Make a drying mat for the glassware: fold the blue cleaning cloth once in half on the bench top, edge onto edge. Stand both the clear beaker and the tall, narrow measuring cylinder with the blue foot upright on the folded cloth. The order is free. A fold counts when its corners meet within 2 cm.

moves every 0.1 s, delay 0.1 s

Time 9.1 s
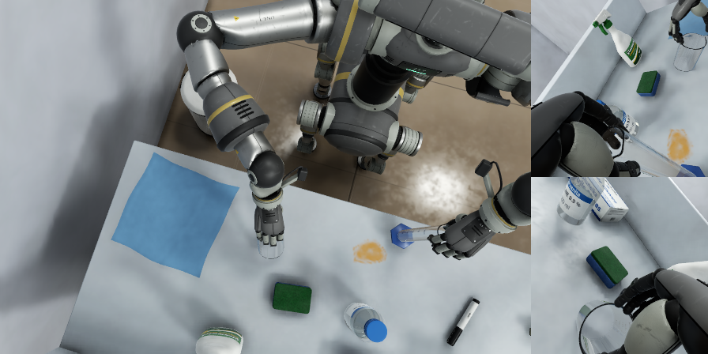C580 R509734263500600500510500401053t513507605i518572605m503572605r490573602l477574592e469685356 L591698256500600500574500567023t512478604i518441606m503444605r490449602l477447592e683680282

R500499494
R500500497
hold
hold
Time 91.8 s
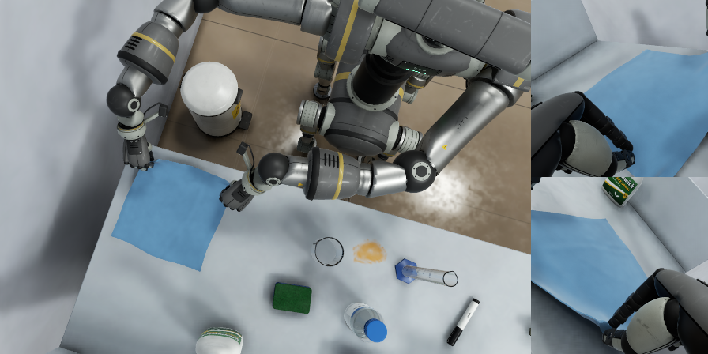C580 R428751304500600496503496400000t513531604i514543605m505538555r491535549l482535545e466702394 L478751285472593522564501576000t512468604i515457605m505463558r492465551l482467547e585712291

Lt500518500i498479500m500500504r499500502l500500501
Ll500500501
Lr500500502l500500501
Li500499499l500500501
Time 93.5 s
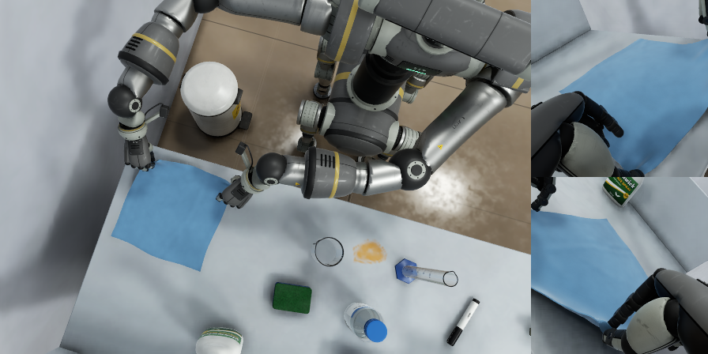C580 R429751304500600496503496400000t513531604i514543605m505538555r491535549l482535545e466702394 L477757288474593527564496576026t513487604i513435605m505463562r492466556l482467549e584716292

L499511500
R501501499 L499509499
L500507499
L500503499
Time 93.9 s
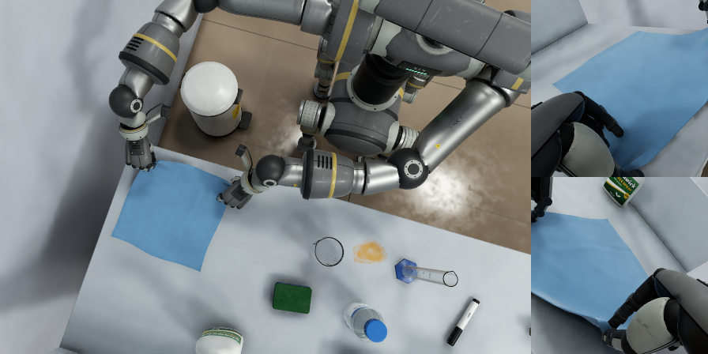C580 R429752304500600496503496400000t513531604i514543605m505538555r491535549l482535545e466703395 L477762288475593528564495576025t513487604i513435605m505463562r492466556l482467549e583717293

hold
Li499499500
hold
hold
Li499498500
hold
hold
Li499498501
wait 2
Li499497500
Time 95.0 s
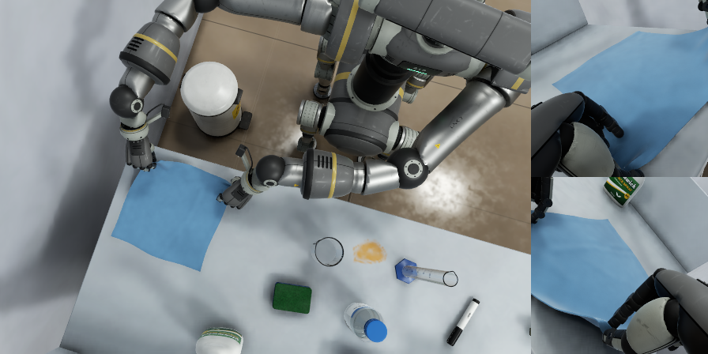C580 R429752304500600496503496400000t513531604i514543605m505538555r491535549l482535545e466703395 L477762288474593527565495576025t513487604i513435605m505463562r492466556l482467549e583718293

hold
hold
hold
hold
hold
Li499496500
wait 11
Li499496500
hold
hold
hold
hold
Li499496501
hold
hold
hold
Li499495500
hold
hold
hold
hold
hold
hold
R502501501 L504503499499500497500
R504501501 L507503499497500496500
R505500502 L509503499497500495500
R505500501 L509503499497500495500i499499500
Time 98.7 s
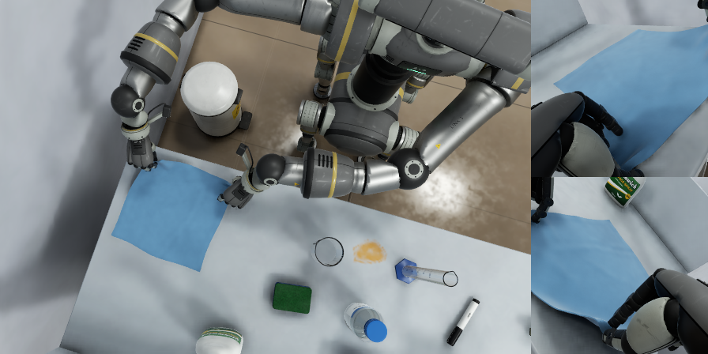C580 R430752304500600496503496400000t513531604i514543605m505538555r491535549l482535545e466703395 L478762288476594525565496576027t513487604i513432606m505463562r492466556l482467549e584717293

R503500501 L506503499498500496500i499501499
L503503499i499503499
Li499504500
Li499505500
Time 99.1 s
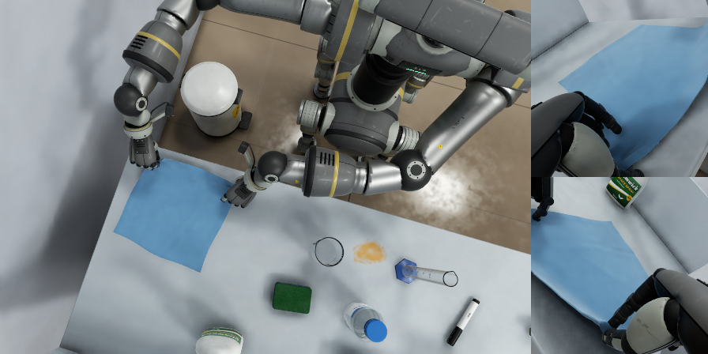C580 R432752305500600496503496400000t513531604i514543605m505538555r491535549l482535545e467704397 L481762288480595522565496576028t513487604i512431605m505463562r492466556l482467549e584716292

hold
Li500505500
hold
Li501504500
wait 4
Li500502501
hold
hold
Li500501500
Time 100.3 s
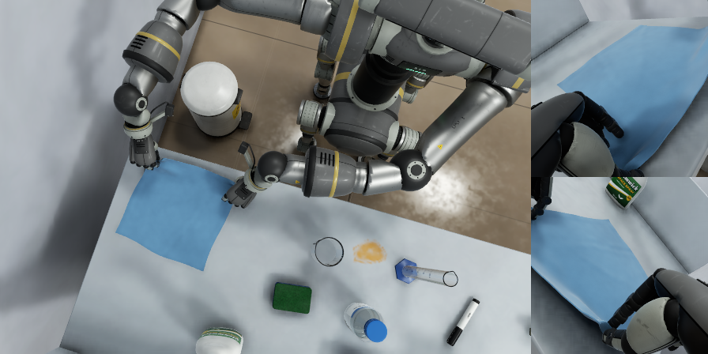C580 R432752305500600496503496400000t513531604i514543605m505538555r491535549l482535545e467704397 L481761288480595522565495576025t513487604i513436606m505463562r492466556l482467549e584716292

hold
hold
hold
hold
Li500500499
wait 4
Li500500501
hold
hold
hold
Li500499500
hold
hold
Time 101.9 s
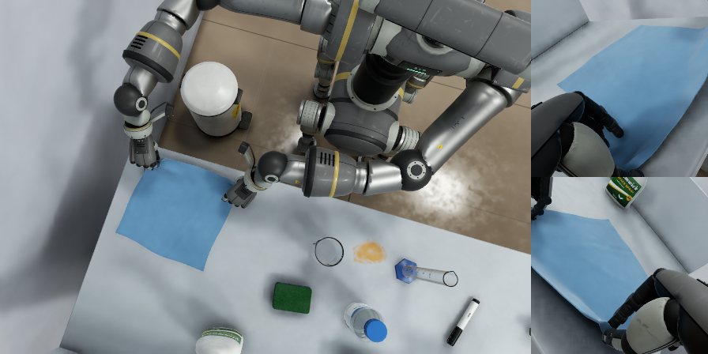C580 R432752305500600496503496400000t513531604i514543605m505538555r491535549l482535545e467704397 L481762288480595522565495576025t513487604i512435605m505463562r492466556l482467549e584716292

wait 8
Li499499500
hold
hold
hold
hold
Li500498501
hold
hold
hold
hold
R505501500 L503503499498501497500i500498500
R511501501 L506503499496503495500
R514500502 L510503498493505493500
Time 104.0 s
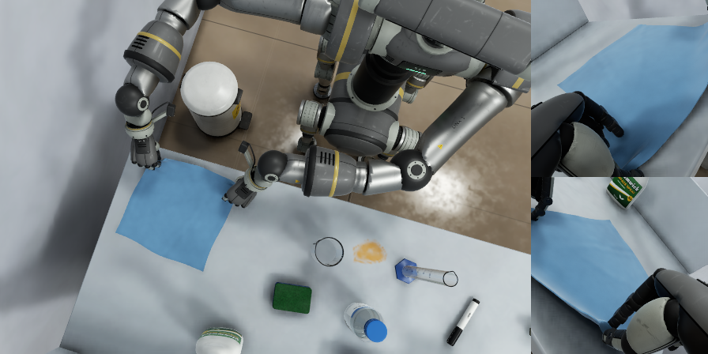C580 R433752305500600496503496400000t513531604i514543605m505538555r491535549l482535545e467704397 L482762288483596521565496575026t513487604i513434606m505463562r492466556l482467549e584716292

R515500503 L514503497491507491500
R516500503 L515503497490507490500i499501499
R515500502 L514503498490506490500
R513500502 L511503498492505492500i500502499e501500499
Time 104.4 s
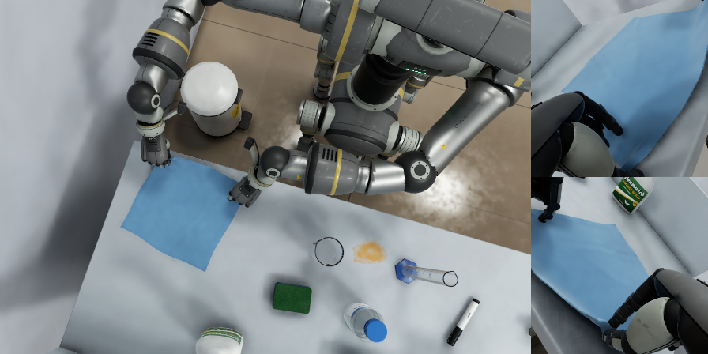C580 R440752306500600496503496400000t513531604i514543605m505538555r491535549l482535545e468706401 L487762287495600508572498570026t513487604i513433605m505463562r492466556l482467549e585713290

R511500502 L508503498495504495500i500502500e501504499
R507500501 L504502499498502497500i500502500e501503500
L502502499
L501502500500500499500i500502500
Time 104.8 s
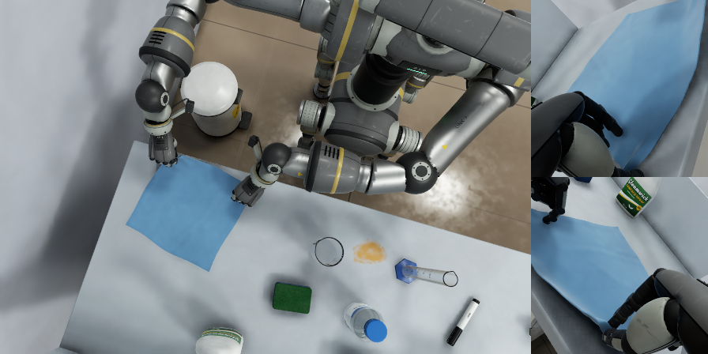C580 R443751307500600496503496400000t513531604i514543605m505538555r491535549l482535545e469707404 L490762286501600502575498566026t513487604i512434605m505463562r492466556l482467549e586713290

Li500502501
hold
hold
Li500502500
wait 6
Li501502500
hold
hold
hold
L500503500
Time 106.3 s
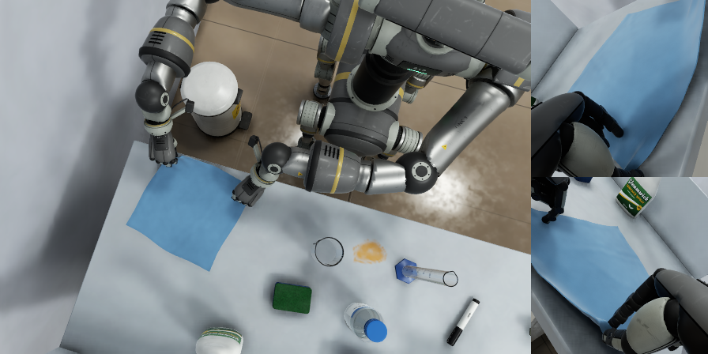C580 R443752307500600496503496400000t513531604i514543605m505538555r491535549l482535545e469707404 L490762286501600501575498566025t513487604i513435605m505463562r492466556l482467549e586713290

hold
Li500501500
hold
hold
hold
hold
hold
hold
Li500500499
Li500500499
Li500500501
Li500500501
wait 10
Li501499500
hold
hold
hold
hold
hold
Li500499501
hold
hold
hold
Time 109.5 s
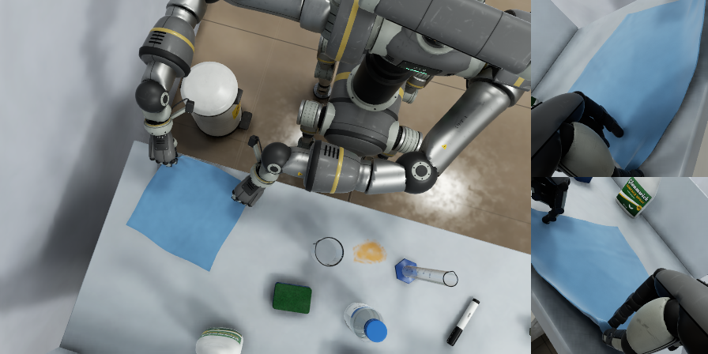C580 R443751307500600496503496400000t513531604i514543605m505538555r491535549l482535545e469707404 L490762286501600501575498566025t513487604i513435606m505463562r492466556l482467549e586713290

R501501500 L500497500t500497501i500504500
R502501500 L499492499t500495501i500506500
R503500500 L498490497499500501500t500495500
R503499501 L498491496t500498499i500503499
R503500501 L496495493499500501500t500494499i501508499m500500499r500500499
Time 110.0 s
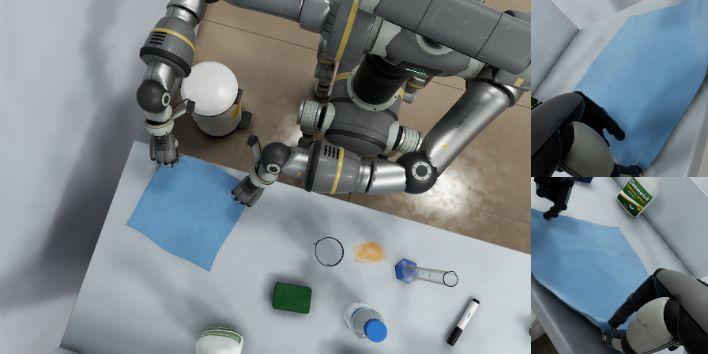C580 R444752307500600496503496400000t513531604i514543605m505538555r491535549l482535545e469708404 L489759286501600501575499566019t513483605i513440606m505463562r492466556l482467549e586711290

R503501500 L494499492t500498500i500501500m500500501r500499500
R502501500 L496501494m500500501r500500501
Li499497500r500500501
hold
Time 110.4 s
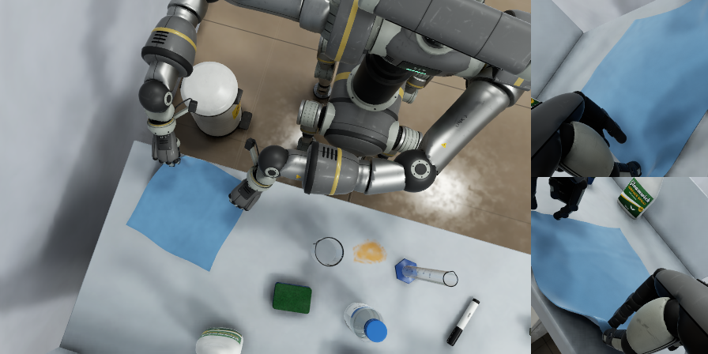C580 R445752307500600496503496400000t513531604i514543605m505538555r491535549l482535545e469708405 L488758283500600500575500566014t513480604i513443605m505463563r492466556l482467549e585711291

hold
hold
L500500500
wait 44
L500504500
L500508501
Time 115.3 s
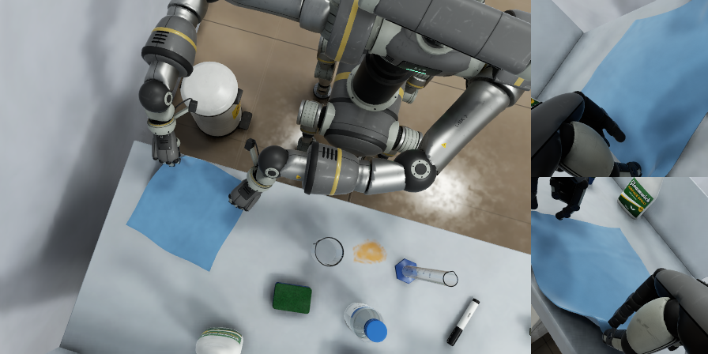C580 R445752307500600496503496400000t513531604i514543605m505538555r491535549l482535545e469708405 L488758283500600500575500566015t513480604i513442605m505463563r492466556l482467549e585711291

L500509502
L501507502
L502505502
L503504502
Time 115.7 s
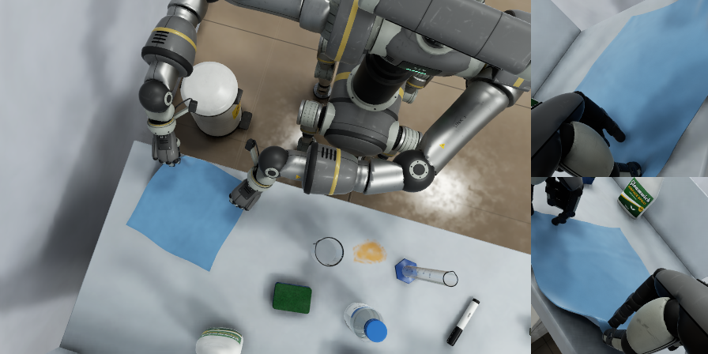C580 R445752307500600496503496400000t513531604i514543605m505538555r491535549l482535545e469708405 L488761284500600500575500566015t513480604i513442605m505463563r492466556l482467549e585713291

L502504501
hold
L501503500t499502500
hold
hold
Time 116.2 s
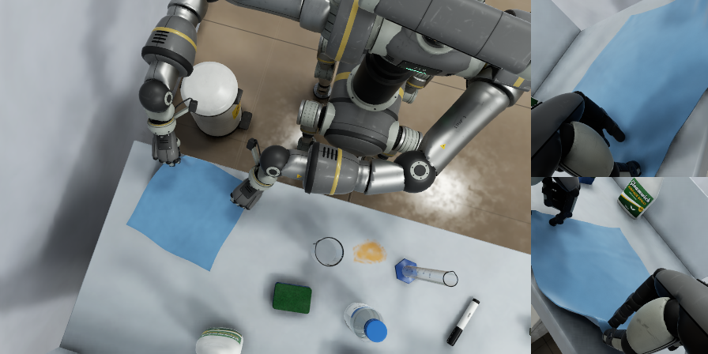C580 R445752307500600496503496400000t513531604i514543605m505538555r491535549l482535545e469708405 L488762284500600500575500566015t513479604i512441605m505463563r492466556l482467549e585713290

hold
Lt500502501
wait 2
L501503500t500498500i500504500
Lt500496500
L502503501t500496500i500505500
L503503501t500496500i500505500
L502503501t500496500i500505500
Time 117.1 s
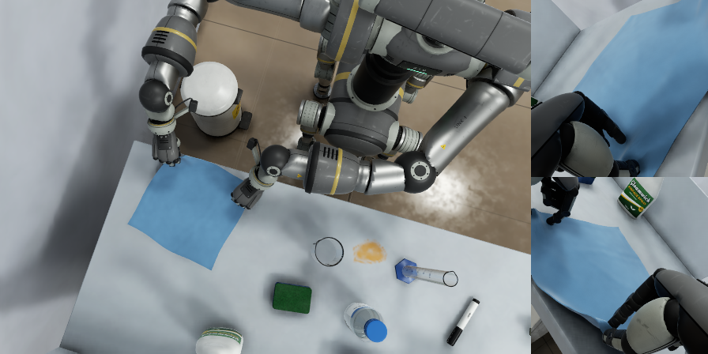C580 R445752307500600496503496400000t513531604i514543605m505538555r491535549l482535545e469708405 L489762285500600500575500566010t512476604i512444605m505463563r492466556l482467549e586713290

L502503501t500496500i501505500
L502503501t500496500i501505500
L502503501t500499500i500502500
L502503501t501494498i501507498m500500499r500500499
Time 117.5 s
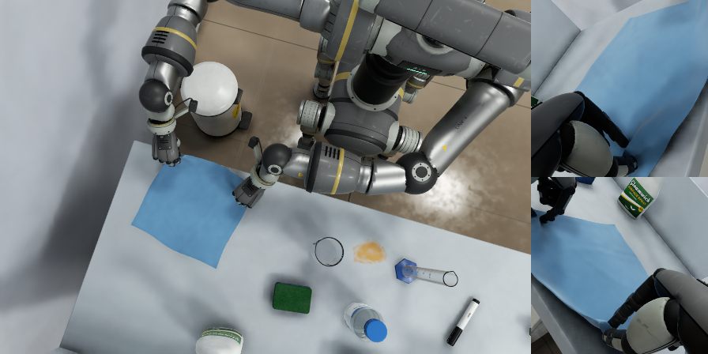C580 R445752307500600496503496400000t513531604i514543605m505538555r491535549l482535545e469708405 L490762285500600500575500566003t512472604i513450606m505463563r492466556l482467549e586714290

L502503501t501489497i502512496m500500497r500500497l501500498
Lt501487496i502513495
Lm500500497r500500497
Li502511496m500500497l500500498
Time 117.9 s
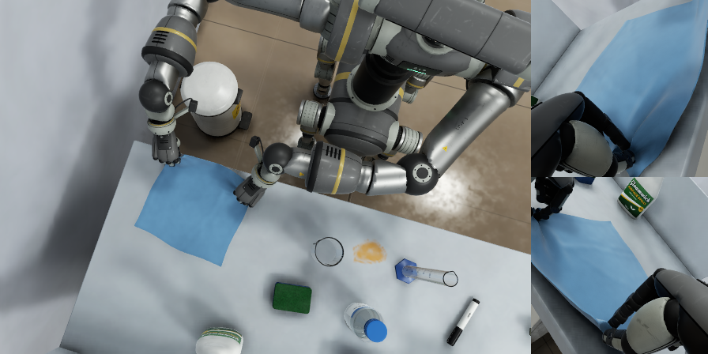C580 R445752307500600496503496400000t513531604i514543605m505538555r491535549l482535545e469708405 L490762286500600500575500566000t513467603i514455604m505463560r492466554l482467548e587714289

Lt501489496r500500498
Lm500500497r500500498l500500498
Lt501490497i502510496r500500498
Lt500492497i501508497m500500497r500500498l500499498
Lt501494498i501507498r500500498
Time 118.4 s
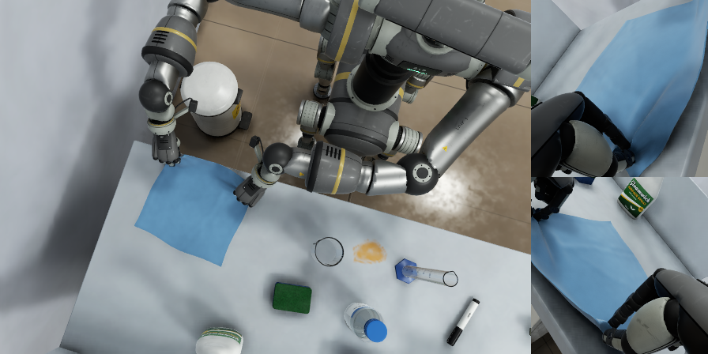C580 R445752307500600496503496400000t513531604i514543605m505538555r491535549l482535545e469708405 L490762286500600500575500566000t513467604i514455605m505463556r492466550l482466545e587714289

Lt500494498i500506498m500500498r500499498l500499498
Lt500495499i501505499m500499499
Lt500497499i500503499r499498500l500500501
Li500502499m500500502r499499501
Lt500498499m500501503r500500502l500501502
Lt500498500i500501500m500501504r500501503l501501502
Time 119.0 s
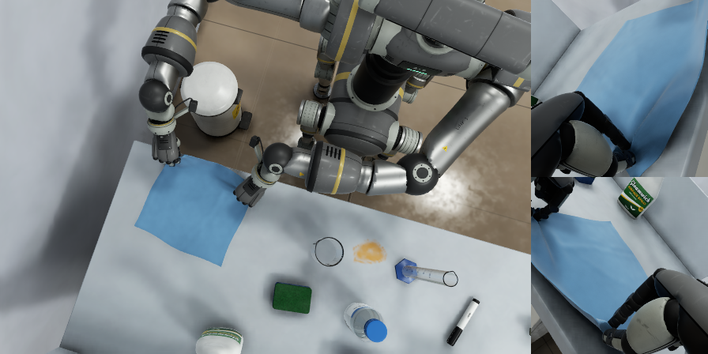C580 R445752307500600496503496400000t513531604i514543605m505538555r491535549l482535545e469708405 L490762286500600500575500566000t513468604i514455605m506463555r491465549l482466544e587714289

Ll501501502
Li500502500m500500502r500500502
Ll500500501
Lm500500501l500500501
Lm500500501r500500501
Li500501500m500500501l500500501
Lt500499500m500500501
Lm500500501r500500501l500500501
Lt500498500m500500501
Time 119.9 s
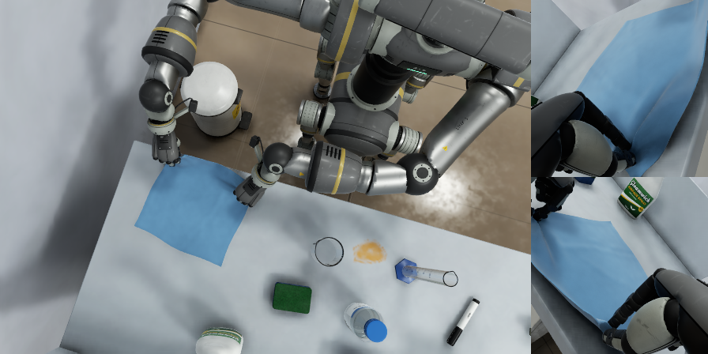C580 R445752307500600496503496400000t513531604i514543605m505538555r491535549l482535545e469708405 L490762286500600500575500566000t513468605i514455606m505463560r492466554l482467548e587714289

Lm500500501
hold
hold
Lr500501501
Lm500500501
hold
hold
Ll500500501
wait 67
L500499499t500499500i500501500
L500495499t500507500i499493500
L500492500t500516500i499483500m500500501r500500501
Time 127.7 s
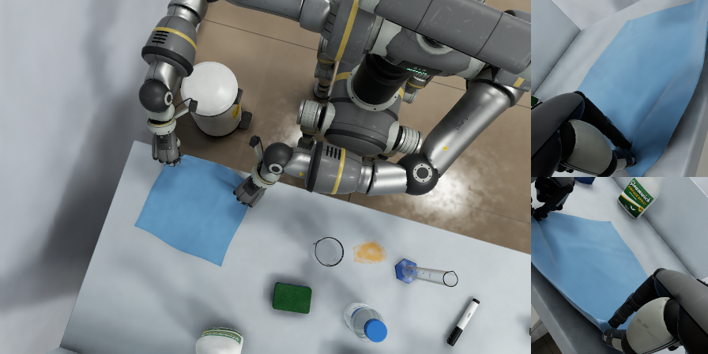C580 R445752307500600496503496400000t513531604i514543605m505538555r491535549l482535545e469708405 L490761285500600500575500566000t513468605i514455606m505464562r492467555l482467549e587713289

L500492500t500518499i499480499
L500494500
L499496499
L498498498
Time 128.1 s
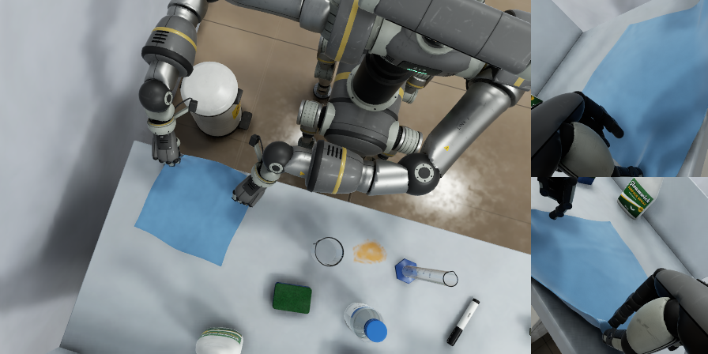C580 R445752307500600496503496400000t513531604i514543605m505538555r491535549l482535545e469708405 L490758285500600500575500566024t513486604i513435605m506464562r492467556l482467550e587712289

L498499498
L498500499
L499501499
hold
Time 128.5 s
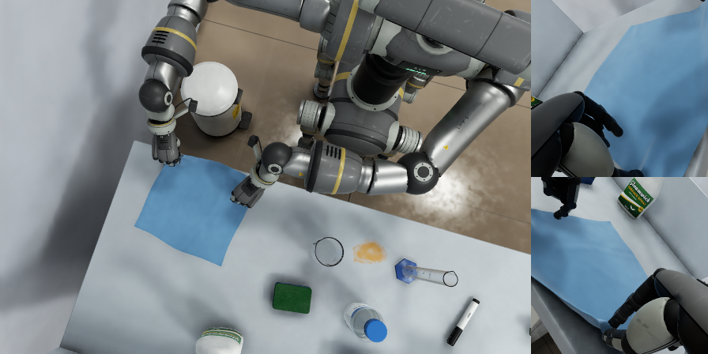C580 R445752307500600496503496400000t513531604i514543605m505538555r491535549l482535545e469708405 L489758285500600500575500566026t512487604i512434605m506464562r492467556l482467550e586712289

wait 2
L501503501
L502505502e501499498
L505507505
L508506507
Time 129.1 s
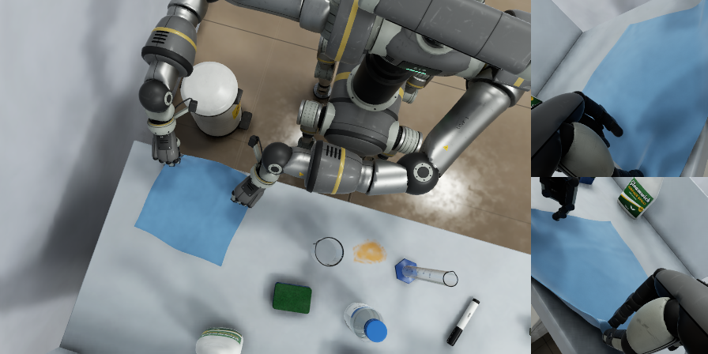C580 R445752307500600496503496400000t513531604i514543605m505538555r491535549l482535545e469708405 L490759285500600500575500566026t512487604i512434605m506464562r492467556l482467550e587712289

L507507506
L503507503
L501506501
L500503501
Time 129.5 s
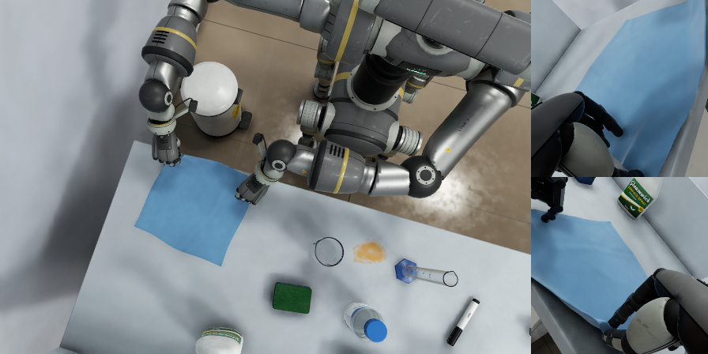C580 R445752307500600496503496400000t513531604i514543605m505538555r491535549l482535545e469708405 L492762287500600500575500566026t512487604i512434605m506464562r492467556l482467550e588713288

Lt500500501
L500503500
Lt501501501
hold
Lt501502500i501501500
Li501501501
Lt501501500i500501501
Lt501496500i500504500
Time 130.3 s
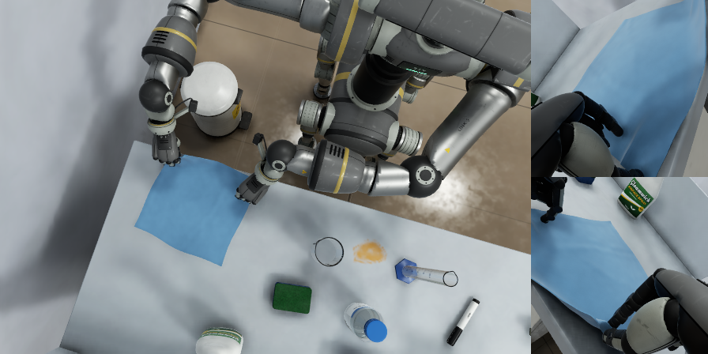C580 R445752307500600496503496400000t513531604i514543605m505538555r491535549l482535545e469708405 L492762287500600500575500566025t512487604i513434605m506464562r492467556l482467550e588713288

Lt500495500i500506500
L501503501
Lt500496500i500506500
Lt500496500i500507500
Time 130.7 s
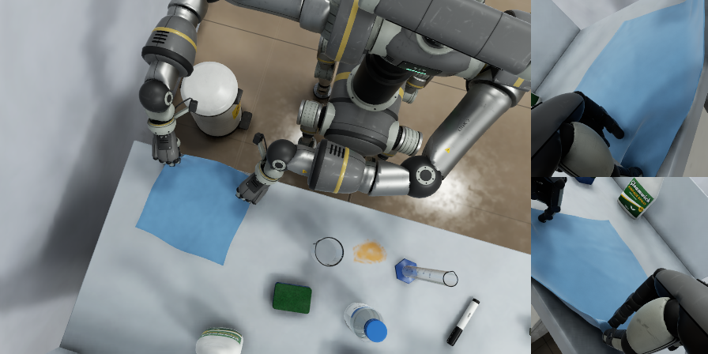C580 R445752307500600496503496400000t513531604i514543605m505538555r491535549l482535545e469708405 L492762288500600500575500566021t513484605i513438606m506464562r492467556l482467550e588713287

Lt500496500
Lt500495500i500507500
Lt500495500i501507500
Lt500495500i501508500
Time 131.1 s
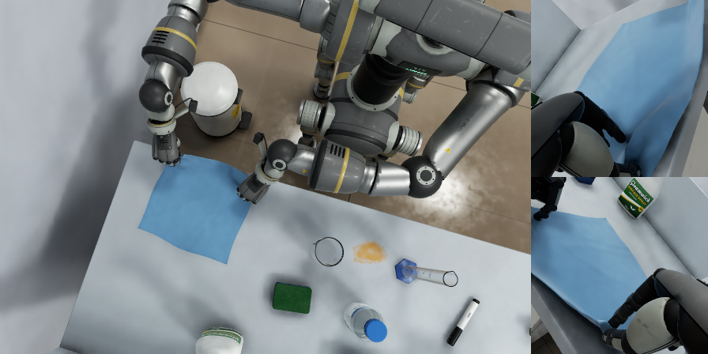C580 R445752307500600496503496400000t513531604i514543605m505538555r491535549l482535545e469708405 L492762288500600500575500566014t512480605i512443606m506464562r492467556l482467550e589713287

L500504500t500495500i501507499
Lt500495500
Lt500495500
Lt500495500
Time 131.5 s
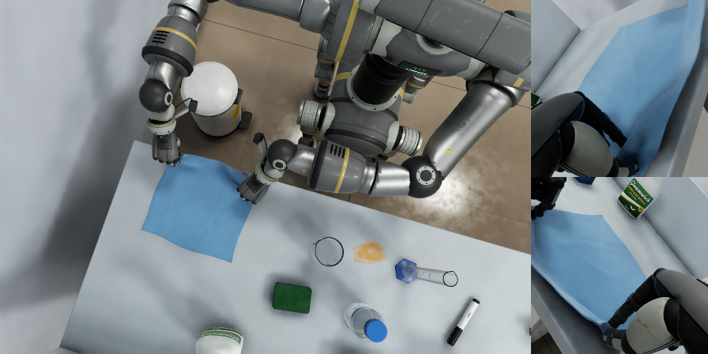C580 R445752307500600496503496400000t513531604i514543605m505538555r491535549l482535545e469708405 L492762288500600500575500566005t512474605i513451605m506464562r492467556l482467550e589713287

Lt501495498i501505498m500500499r500500499
Lt502490496i502511496m500500497r500500498l501500498
Lt502487495i502514495r500500497
Lm500500497
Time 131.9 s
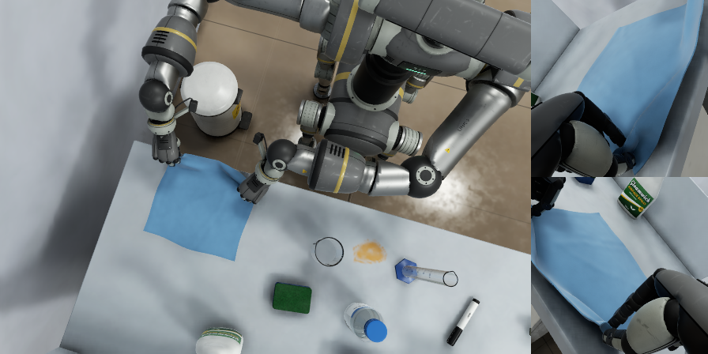C580 R445752307500600496503496400000t513531604i514543605m505538555r491535549l482535545e469708405 L493762288500600500575500566000t512469603i514455604m506463561r492467555l482467549e588713287

L500502500m500500497r500500498l500500498
L501502500r500500498
Lm500500497r500500498l500500498
L501502501r500500498l500499498
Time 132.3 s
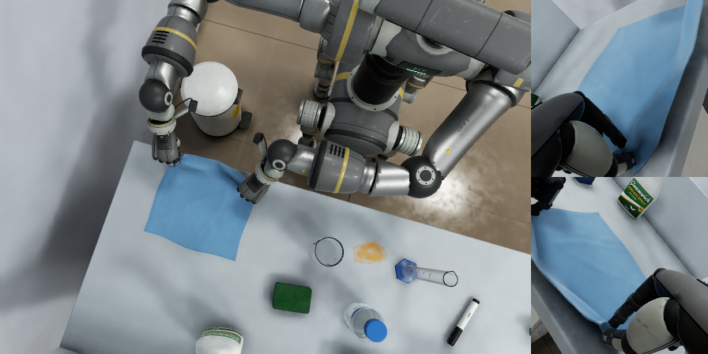C580 R445752307500600496503496400000t513531604i514543605m505538555r491535549l482535545e469708405 L493762288500600500575500566000t512469603i514456604m506463557r492467552l482467546e589713287

Lm500500497r500500498
L501502501r500499498l500499498
Lm500499498r500499498
L501502501
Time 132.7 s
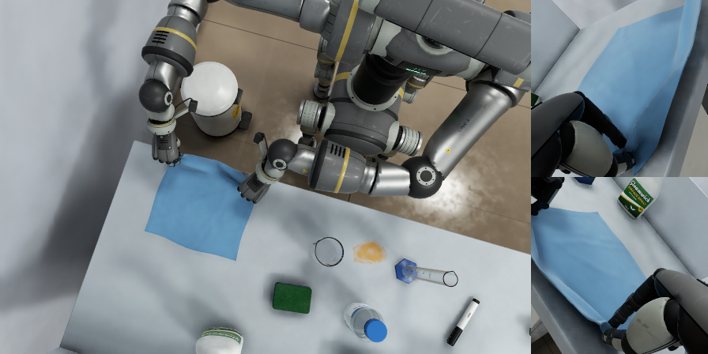C580 R445752307500600496503496400000t513531604i514543605m505538555r491535549l482535545e469708405 L493762288500600500575500566000t512469604i514456604m506463554r492466549l482465544e589713287

Lm500499499r500499499
L501502500
hold
Li502510496r499499499
hold
Lr500499499
Lt501489497
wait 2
L500502500t501491497i501509497
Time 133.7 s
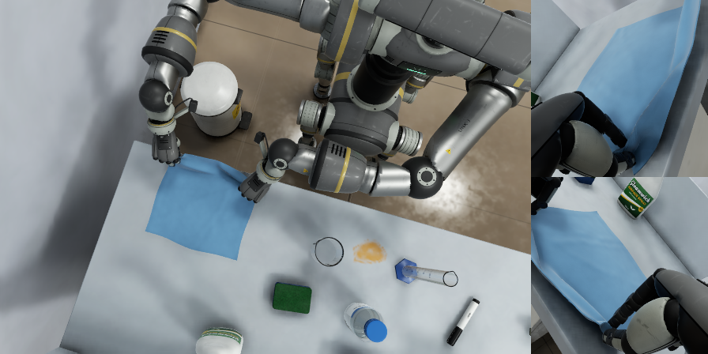C580 R445752307500600496503496400000t513531604i514543605m505538555r491535549l482535545e469708405 L493762288500600500575500566000t513469604i514456605m506462553r492464547l482465543e589713287

Lt501492497i501508497
Lt501494498i501506498
Lt500496499i500504499r500500501
Lt500497499i500503499m500501502l500500501
Lt500498499i500502499m500501503r500501502
Li500501500m500501503r500501503l501501502
Lm500500503r500501503l501501502
Lt501496499i501504499
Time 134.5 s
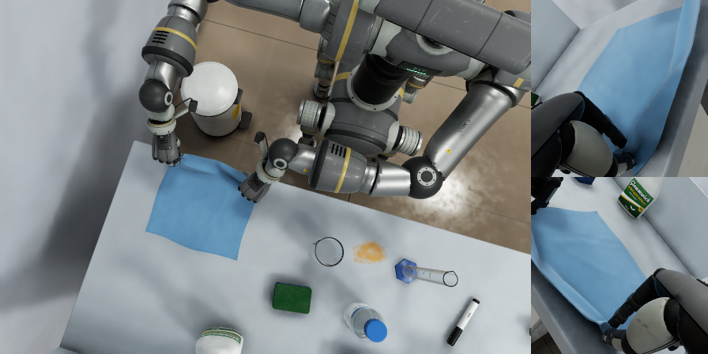C580 R445752307500600496503496400000t513531604i514543605m505538555r491535549l482535545e469708405 L493762288500600500575500566000t512469604i514456605m506463556r492465550l482466545e589713287

Li501503499
Lt500498500i500502499
Lt500498500i499501500l500500501
Lt500499500m500500501r500500501
Li500501500r500500502l500500501
Lm500500502l500500501
Ll500501501
Lm500500502r500500501l500501501
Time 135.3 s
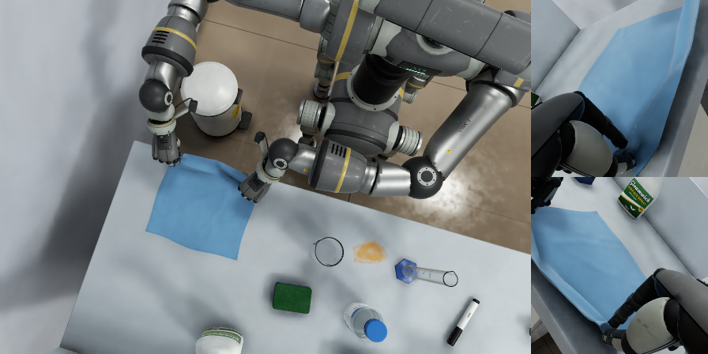C580 R445752307500600496503496400000t513531604i514543605m505538555r491535549l482535545e469708405 L493762288500600500575500566000t512470604i514456605m506463559r492466553l482466547e589713287

Ll500500501
Li500499500
Lr500501501
hold
hold
Ll501500501
hold
Lm500500501
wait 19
Lt501496499i501504499
Lt501494498i501506498m500500497r500499498l500500498
Lt501493498r500500497
L500502500l500500498
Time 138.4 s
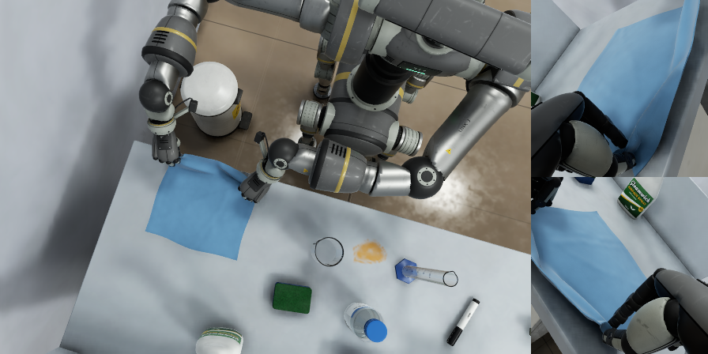C580 R445752307500600496503496400000t513531604i514543605m505538555r491535549l482535545e469708405 L493762288500600500575500566000t512469604i514456605m506463561r492466554l483467549e589713287

Lm500500497r500500498l500500498
Lr500499498
Lm500500497l500500498
Lr499499498
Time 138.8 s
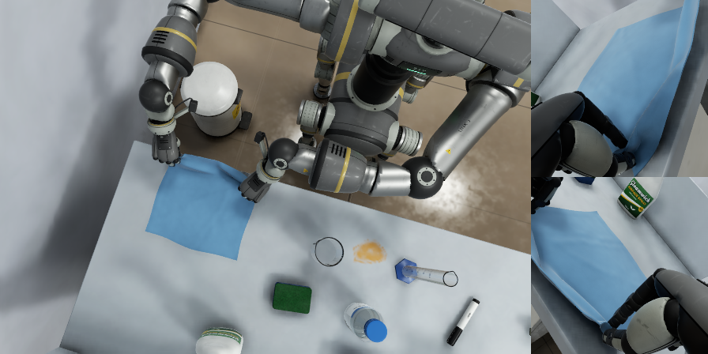C580 R445752307500600496503496400000t513531604i514543605m505538555r491535549l482535545e469708405 L493762288500600500575500566000t512469604i514456605m506463557r492466551l482467546e589713287

L500497499l500499499
L501486499
L501477499
L501475499
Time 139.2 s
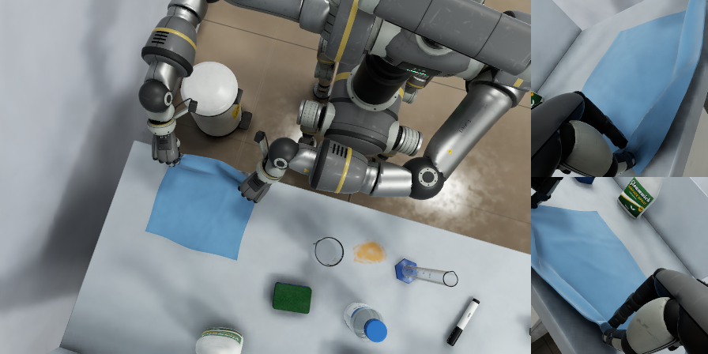C580 R445752307500600496503496400000t513531604i514543605m505538555r491535549l482535545e469708405 L493758288500600500575500566000t512469604i514456605m506463555r491465549l482466545e589712287

L500481499e501487499
L500491499
hold
hold
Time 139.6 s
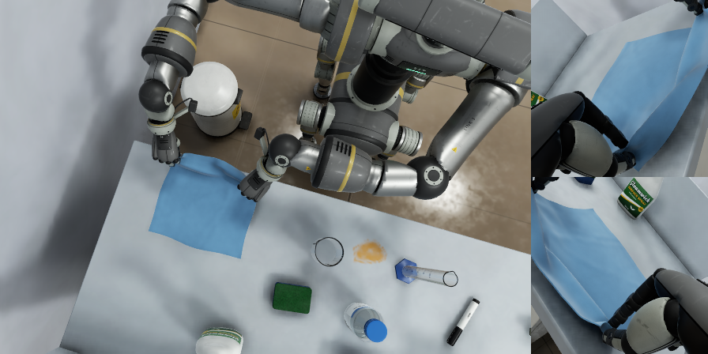C580 R445752307500600496503496400000t513531604i514543605m505538555r491535549l482535545e469708405 L494752288500600500575500566000t512469604i514456605m506463555r491465549l482466545e589707286

hold
hold
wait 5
R503490500 L503492500
R506479499500499500500 L507481500
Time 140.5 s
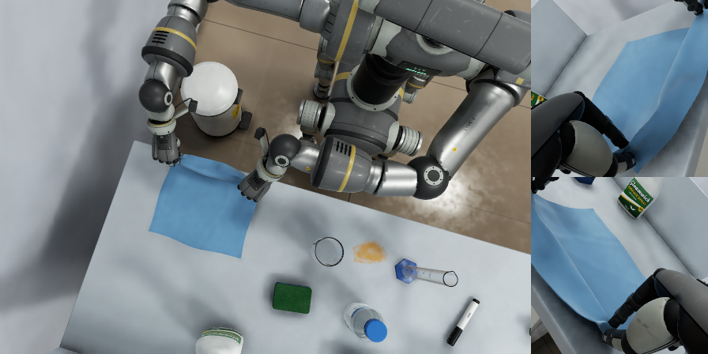C580 R445752307501600496503496400000t513531604i514543605m505538555r491535549l482535545e469708405 L494752288500600500575500566000t512469604i514456605m506463555r491465549l482466545e589708286

R511465499 L512468501500499500500
R514456498500498500500 L515460501e511470492
R515449498500498500500 L516454501500499500500e513459493
R515447498500498500500 L517452501500498500500e514453495
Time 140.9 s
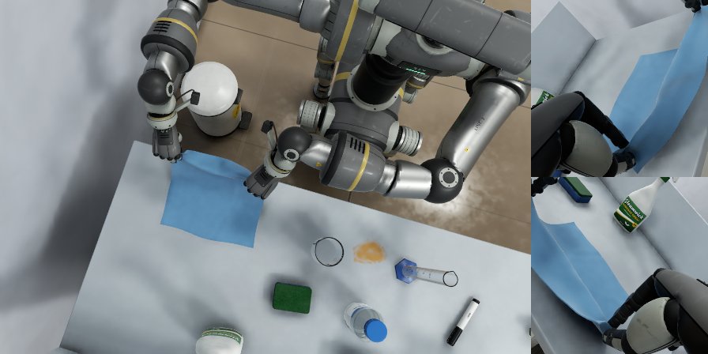C580 R450736306500600495505495400000t513531604i514543605m505538555r491535549l482535545e469708405 L499737288500600500574500567000t512469604i514456605m506463555r491465549l482466545e593700283

R515448498500498500500 L518452502e515451498
R515448497501498500500 L517452502500499500500e516454501
R516447497501498500500 L517452502500499500500e517457504
R516448497500498500500 L518452501e517458507
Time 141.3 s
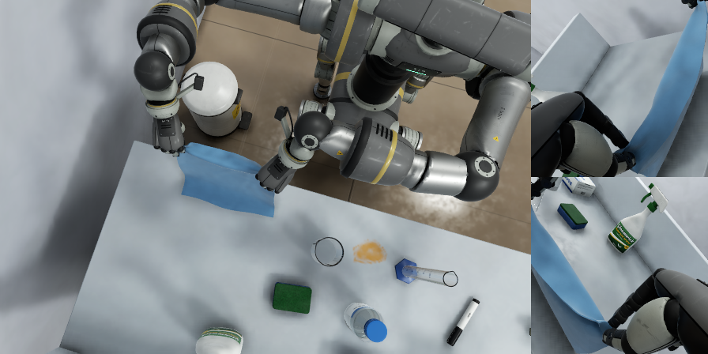C580 R456713305500600496508496400000t513531604i514543605m505538555r491535549l482535545e467704400 L506717289500600500573501569000t512469604i514456605m506463555r491465549l482466545e599680282

R514452493500498500500 L517454497500498499500e518460509
R512460486500498500500 L514462490e516470507
R504488476 L506489480501499500500e509492499
R495517467 L497516470
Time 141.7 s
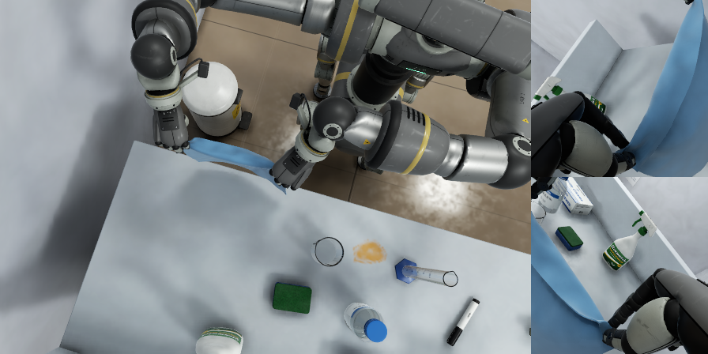C580 R462695301500600496511496401000t513531604i514543605m505538555r491535549l482535545e466694392 L513699286500600499571500570000t512469604i514456605m506463555r491465549l482466545e607664285

R490534465 L491531467
R489536466 L490533468
R490534469 L491532470
R491534468 L491533470
